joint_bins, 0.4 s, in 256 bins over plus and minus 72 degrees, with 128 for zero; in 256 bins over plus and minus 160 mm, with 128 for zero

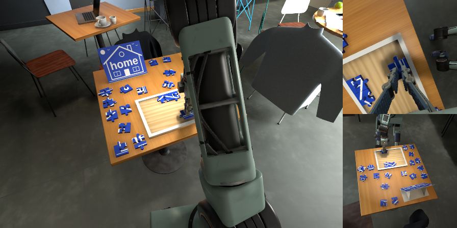R joints -13 36 -23 104 19 44 66, 517 -39 69, 0 0 -100, -100 -8 0, 11. Torso joints 280. Base. Camera -3 123 663, 65 -10 -76, -16 -99 0

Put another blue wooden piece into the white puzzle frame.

129 130 129 128 129 126 127 0 128 128 128 128
